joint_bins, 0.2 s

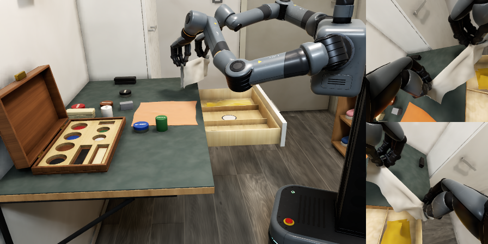R joints 92 67 -81 111 67 -71 74, 637 -132 948, -1 0 -100, 100 -7 -1, 0, tips 16 43 121, 24 57 124, 6 56 124, -13 52 121. L joints 67 33 -40 89 52 -83 31, 680 31 950, 0 0 -100, -91 41 0, 0, tips 17 -41 121, 24 -56 124, 6 -55 124, -13 -49 121. Torso joints 504. Base. Camera 136 1339 1296, 36 -84 -41, -93 -37 -4

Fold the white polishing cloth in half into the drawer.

128 117 129 122 125 130 126 0 128 128 128 128 128 128 128 128 128 128 128 128 121 137 132 137 127 125 132 0 128 128 128 128 128 128 128 128 128 128 128 128 128 128 128 121
